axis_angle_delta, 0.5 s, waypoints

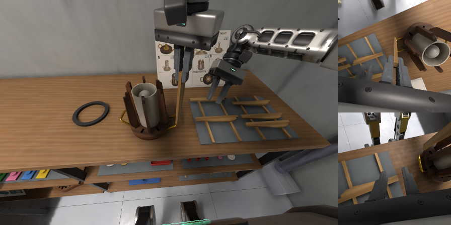R 423 -201 150, -48 40 -78, 16 91 37, 31. L 369 -61 281, 1 0 -100, 57 82 0, 7. Base. Head -5 48. Camera 119 -7 428, 67 -6 -74, -9 -100 0

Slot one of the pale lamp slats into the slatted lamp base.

right position: 0.1 0.8 -1.3; rotation: 0.05 -0.44 0.90 32.9
left position: -2.2 2.7 -0.4; rotation: 0.00 0.01 -1.00 33.2; gripper: 0.0
base: 0.0 0.0 0.0
